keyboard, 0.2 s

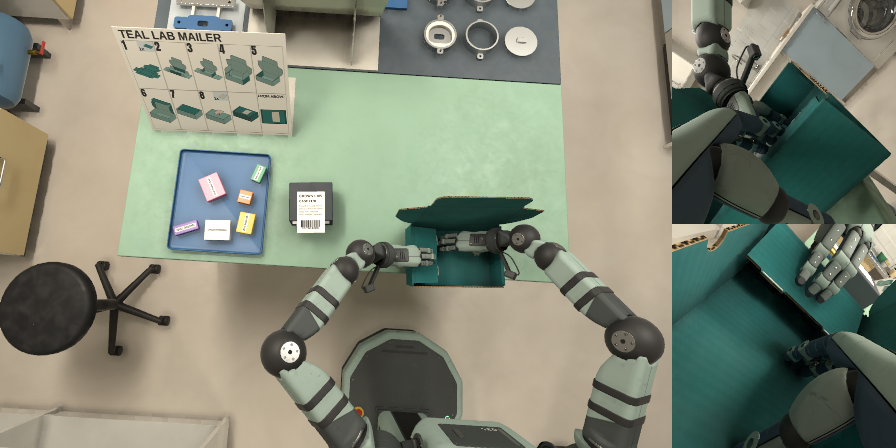R 365 1090 120, -4 100 -9, -98 -3 18, 81, tips 12 -10 103, 18 88 105, 4 90 105, -11 90 102. L 227 1055 85, 37 93 2, -93 37 -2, 81, tips 13 6 104, 18 -89 104, 4 -90 105, -10 -88 102. Base. Camera 1964, 1 98 18, 100 -1 0

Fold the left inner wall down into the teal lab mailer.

L> d1 f2 w5 j4 x4 thumb 0 -3 0 index -1 0 0 middle 0 -1 0 ring 0 -1 0
